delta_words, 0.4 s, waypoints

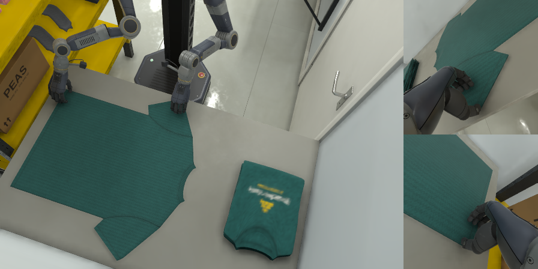R -537 1393 791, 0 100 0, -30 0 -95, 40, tips 15 19 124, 21 74 125, 4 74 125, -12 75 122, -27 77 109. L -27 1393 763, 0 100 0, 30 0 96, 44, tips 15 -17 124, 21 -76 125, 4 -76 125, -12 -77 122, -28 -79 109. Base. Camera 1409, 6 91 40, 100 -6 0

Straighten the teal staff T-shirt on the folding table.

R down 2 tipaway 0 close 28t501523495i500489498m500495499r500494500l500494500 L down 1 close 25t501480496i500511498m500505499r500506500l500506500 B500500500
